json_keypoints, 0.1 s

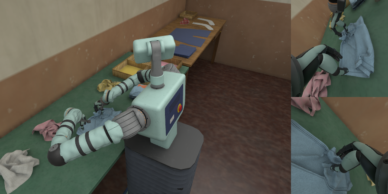R 495 -68 48, 2 1 -100, 99 -13 2, 35, tips 13 15 105, 18 63 106, 2 63 106. L 468 116 85, 0 -1 -100, -55 84 0, 34, tips 13 -16 104, 18 -63 105, 4 -63 105. Base. Camera -297 767 1016, 37 -71 -60, -88 -47 2
{"right": {"points": [492.8, -68.4, 168.4, 467.9, -63.8, 48.0, 522.3, -71.2, 48.9], "thumb": [13.0, 15.4, 105.1], "index": [18.1, 63.1, 106.4], "middle": [2.3, 62.8, 106.3]}, "left": {"points": [468.4, 117.2, 204.6, 453.4, 139.0, 84.5, 482.9, 93.9, 84.8], "thumb": [12.8, -16.1, 104.5], "index": [17.7, -62.6, 105.5], "middle": [3.6, -62.6, 105.3]}, "base": [0.0, 0.0, 0.000]}

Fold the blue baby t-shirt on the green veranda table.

{"right": {"points": [502.0, -68.9, 167.8, 462.3, -64.5, 49.3, 531.9, -71.6, 46.4], "thumb": [13.0, 8.4, 104.1], "index": [18.1, 70.1, 105.4], "middle": [3.3, 69.8, 105.3]}, "left": {"points": [468.5, 117.5, 204.6, 453.5, 139.1, 84.5, 482.8, 94.3, 84.7], "thumb": [12.8, -16.4, 104.4], "index": [17.6, -62.4, 105.5], "middle": [3.5, -62.4, 105.3]}, "base": [0.0, 0.1, 0.000]}
